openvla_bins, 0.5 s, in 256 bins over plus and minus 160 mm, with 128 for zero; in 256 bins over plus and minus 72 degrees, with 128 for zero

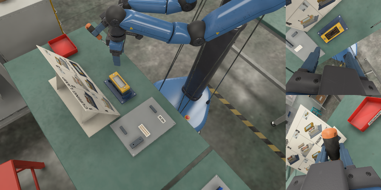R -258 -334 1104, -75 66 10, -24 -41 88, 33. L -107 -174 926, -5 48 88, 15 -86 48, 69. Base. Camera 1824, 5 -48 -88

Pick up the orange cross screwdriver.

139 142 108 128 101 118 74 120 115 133 127 133 138 178 128 128 128
